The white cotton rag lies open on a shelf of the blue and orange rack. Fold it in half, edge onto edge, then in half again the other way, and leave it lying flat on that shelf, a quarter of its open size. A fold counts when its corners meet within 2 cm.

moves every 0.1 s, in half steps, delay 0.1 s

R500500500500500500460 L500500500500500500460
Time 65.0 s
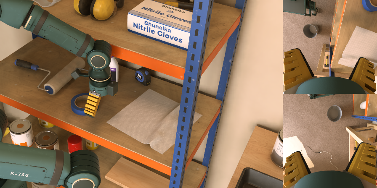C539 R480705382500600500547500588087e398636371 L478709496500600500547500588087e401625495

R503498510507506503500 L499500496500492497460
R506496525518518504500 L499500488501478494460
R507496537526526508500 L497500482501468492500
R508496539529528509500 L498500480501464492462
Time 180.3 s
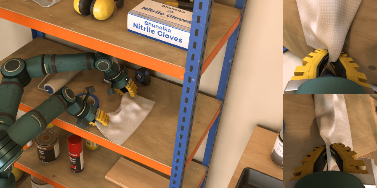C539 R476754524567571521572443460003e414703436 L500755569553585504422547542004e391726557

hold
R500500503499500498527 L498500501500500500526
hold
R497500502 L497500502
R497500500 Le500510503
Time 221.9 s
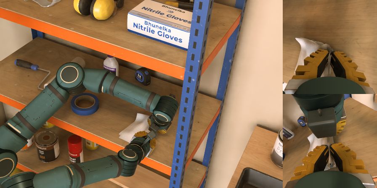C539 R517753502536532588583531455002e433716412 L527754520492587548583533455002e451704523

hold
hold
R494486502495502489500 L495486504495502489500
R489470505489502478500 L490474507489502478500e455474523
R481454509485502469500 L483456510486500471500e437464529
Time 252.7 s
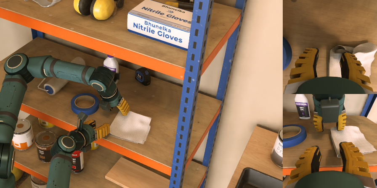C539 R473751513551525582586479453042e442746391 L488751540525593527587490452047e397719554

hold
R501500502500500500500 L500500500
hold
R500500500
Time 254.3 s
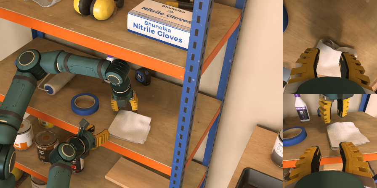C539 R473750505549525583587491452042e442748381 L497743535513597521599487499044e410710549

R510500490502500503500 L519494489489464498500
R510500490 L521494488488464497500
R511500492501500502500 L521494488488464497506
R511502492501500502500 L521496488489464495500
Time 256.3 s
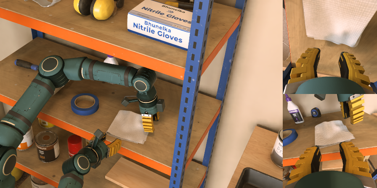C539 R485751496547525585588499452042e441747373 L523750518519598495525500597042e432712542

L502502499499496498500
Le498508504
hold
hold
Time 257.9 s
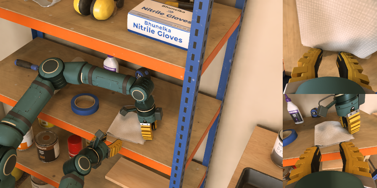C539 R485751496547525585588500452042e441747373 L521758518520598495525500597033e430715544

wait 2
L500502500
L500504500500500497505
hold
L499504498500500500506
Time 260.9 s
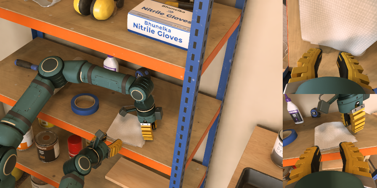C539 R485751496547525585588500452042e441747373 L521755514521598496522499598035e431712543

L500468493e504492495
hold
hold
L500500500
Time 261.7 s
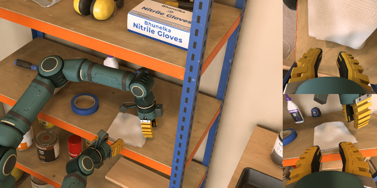C539 R489752498542526587590500457021e441740376 L521751512520598495530499595033e432712542

R532504516500488500500e488396541 L500510490502520499500
R523508515498490501500e477382561 L500508493502516499500
R527502510500490500500e466378576 L501508494502516499500
R536498509500492500500 L501514494502514499500
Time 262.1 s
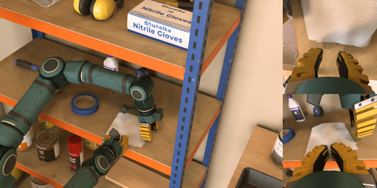C539 R494754501534526590594500465007e437717387 L521753511520598494542497591033e432714543

R537500510502494499500 L500516493500512500500
R523518515498494501500 L498520497500508500500
R517526513 L499522498
R509522509 L498520501e499514506
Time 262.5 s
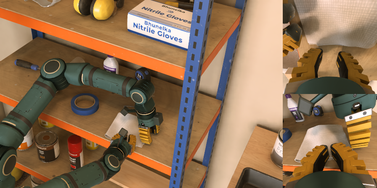C539 R500756504530526592595500469007e434713399 L521757510520598493548497588033e432716544

R504518502 L498514501e501512504
Le502510503
hold
R500506500
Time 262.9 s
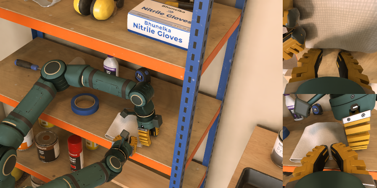C539 R501757504530526592595500469006e435714399 L521758510520598493548497588033e433718544

hold
L500502500
hold
L501504502501500502500
L504504499
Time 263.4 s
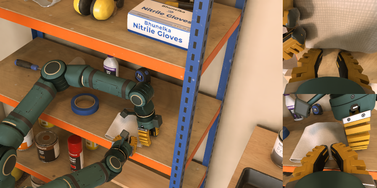C539 R501757504530526592595500468006e435715399 L520758510520598493548497588033e432718544

L508504497
L508504494
L505504494
L501504492
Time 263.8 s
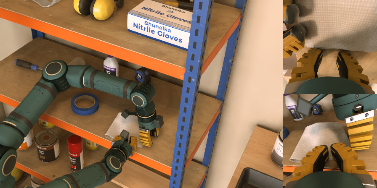C539 R501757504531526592595500468007e435715399 L521758509519598493548497588032e434717543

L497504490
L496502488
L495502489
hold
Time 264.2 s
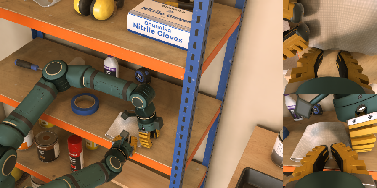C539 R501757504531526592595500468007e435715399 L521758507519598493548497588032e434717543

hold
hold
R500506500500500500500
hold
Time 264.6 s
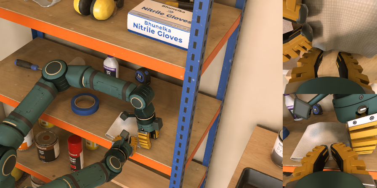C539 R501757504531526592595500468006e435715399 L520758507519598493548497588032e434717543

L502500499
L502494499500502497500
L508486497
L514476495
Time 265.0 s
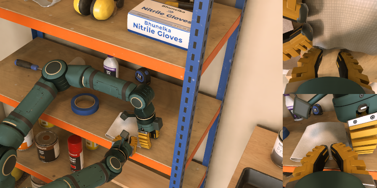C539 R501757504531525592595500468006e435715398 L521758507520598493548496587033e434716543

L516460498
L514450502
L508464504
hold
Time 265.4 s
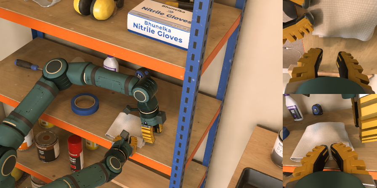C539 R501757504531525592595500468006e435715398 L523749506521598493548496587033e435713541

L503500500
hold
L499498506
L499490536498498504500e496506505
L496480570497498510500e495508506
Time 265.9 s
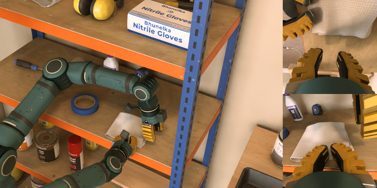C539 R501757504531525592595500468006e435715398 L524749507520598493548496587033e436712540

L491486590497498510500e488510511
L487498588e479508515
L489512577e480512517
L493522562
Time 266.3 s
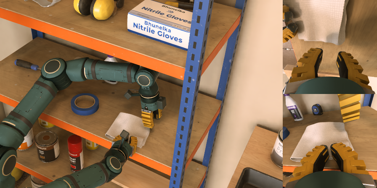C539 R501757504531525592595500468006e435715398 L522746524516598492547500588033e432715543

L498532541
L502534526
L508530521
L512526523
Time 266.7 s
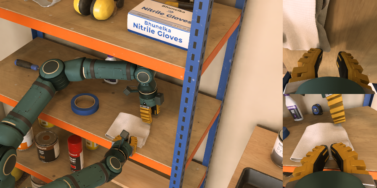C539 R501757504531525592595500468006e435715398 L521752533515598492547500588033e431718545

L514518527498500501500
L516510528
L516500528
L516492525
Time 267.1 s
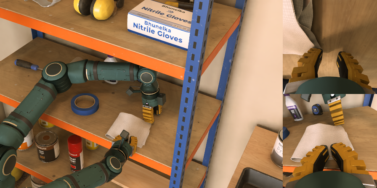C539 R501757504531525592595500468006e435715398 L524755538515598491548501588033e434720545

L519468513e524496485
L521448492e526486478
L517454455e519478479
L509472424e511478485
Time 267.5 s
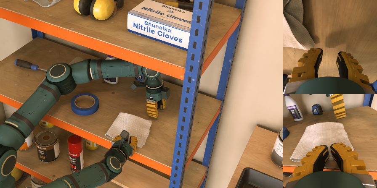C539 R501757504531525592595500468006e435715398 L528748539515598491547501588033e439718541

L500490408502500499500e500484493
L493496406502500496500e493486497
L483506406501500494500e485488503
L477512413500500493500e482488506
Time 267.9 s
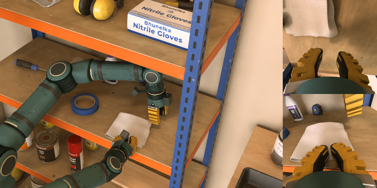C539 R501757504531525592595500468006e435715398 L528746523516598493547499588033e438715540

L483510443e486494505
L493504480
hold
L501502502500500500500
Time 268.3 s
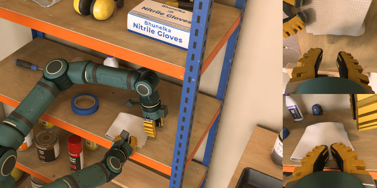C539 R501757504531525592595500468006e435715398 L525747511520598493547497588033e436714541

hold
hold
hold
R500508500 L491516501
R500510500 L482532503
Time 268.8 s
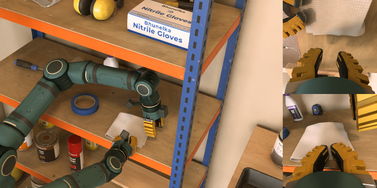C539 R501757504531525592595500468006e435715398 L525748511520598493547497588033e436714541

L481538504502502499500
L485534503
L491530501
L494526502
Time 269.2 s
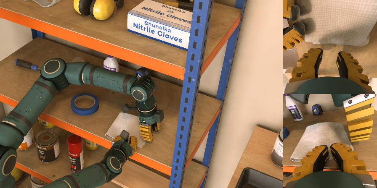C539 R501757504531525592595500468006e435715398 L521755511520598494548496588033e432716544

L498520501e497514507
L500514500
R500502500 L501508502
R498492497 L501504502
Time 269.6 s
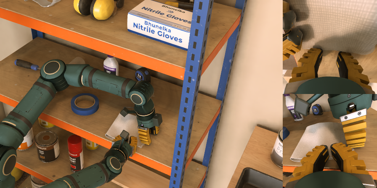C539 R501757504531525592595500468006e435715398 L520758511520598493548496588033e432717545

R495484486 L501504504
R492478476 L502504506
R491484467 L504504509
R490490465498500501500 L504504512
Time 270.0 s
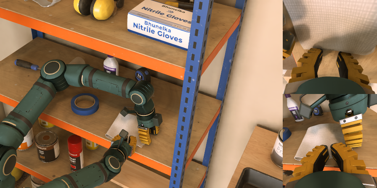C539 R500755501531526592595500468007e434712396 L521758512520598493548496588033e432717545

R504504509500500500500 L499500498500500500500
hold
hold
hold
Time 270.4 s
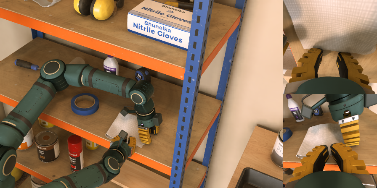C539 R500754501531526592595500468007e434712395 L521758512520598493548496588033e432717545

hold
L501502502
R498500501
R494496485 L502504506
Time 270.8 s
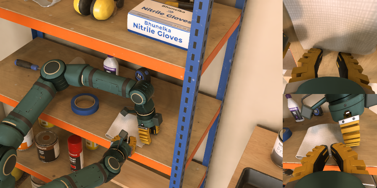C539 R500754501531526592595500468007e434712395 L521758512520598493548496588033e432717545

R490490463 L505506514
R490490463 L505506514
hold
hold
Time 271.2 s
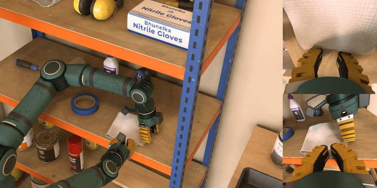C539 R498752495531526592595500468006e434710389 L521758514520598493548496588033e432718545

R501500502 L501502502500500500500
R502500499
hold
L500502500
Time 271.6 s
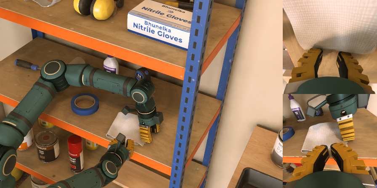C539 R498752495531526592595500468007e434709389 L521758514520598493548497588033e432718545

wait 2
R500502500
L500504503
R503502500 L500506503
hold
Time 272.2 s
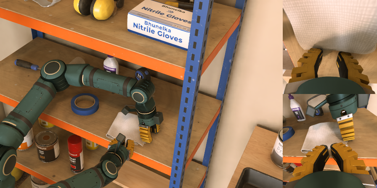C539 R498753495531526592595500468007e434710389 L521758514520598493548497588033e432718545

hold
hold
R520506503506506495511
R538510505511510492500
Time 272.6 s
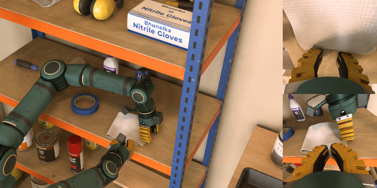C539 R498753495531525592595500468007e435712389 L521758514520598493548497588033e432718545

R550516504513512491500
R545512507513510491500
R533512511508508494500
R525512514
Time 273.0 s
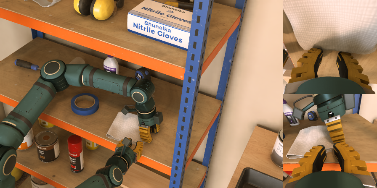C539 R507755497539515591592497461020e439726388 L521758514520598493548497588033e432718545

R516510515
R509510513
R506510508
R504508505
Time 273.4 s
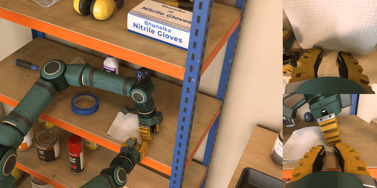C539 R510757499540515590592497460020e440727392 L521758514520598493548497588033e432718545

hold
hold
hold
R503506500
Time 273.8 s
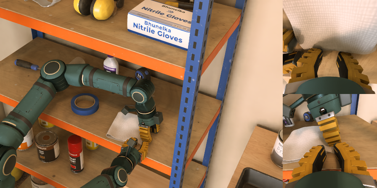C539 R510758500540514590591497460020e440727392 L521758514520598493548497588033e432718545

R506508498499498498500
R510508497
R514506495
R518508494500502500507
